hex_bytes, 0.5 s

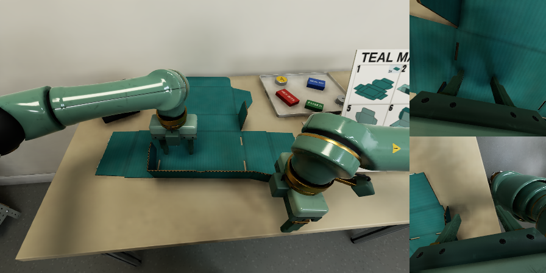R 166 409 148, 0 100 -2, -1 -2 -100, 80. L -75 440 320, 0 100 0, 100 0 0, 60. Base. Head 0 50. Camera 455, 0 77 64, 100 0 0

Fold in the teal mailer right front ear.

7F166492382380180046D800800800800800800745800800800800800
